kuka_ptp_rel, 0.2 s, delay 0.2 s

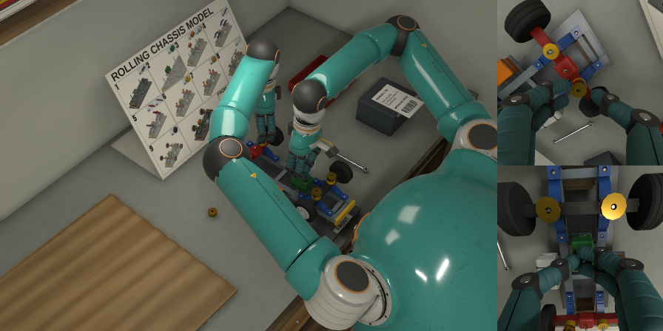R joints 119 54 -73 119 104 -89 -3, 390 -55 107, 0 0 -100, -8 100 0, 0, tips 0 -9 144, 12 4 143, -12 4 143. L joints 126 25 -79 64 -77 93 31, 535 -72 130, 0 0 -100, 82 -57 0, 26, tips 0 22 145, 12 -21 147, -12 -21 147. Torso joints 408. Base. Camera -257 808 1315, 46 -49 -74, -73 -68 -1

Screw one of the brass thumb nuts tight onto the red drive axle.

R: SET_thumb({thumb_x 0.0, thumb_y -1.3, thumb_z 0.1})
L: PTP_REL {A1 0.67, A2 0.41, A3 -1.43, A4 0.49, A5 1.17, A6 -0.89, A7 23.61}
L: GRIP(26.1)
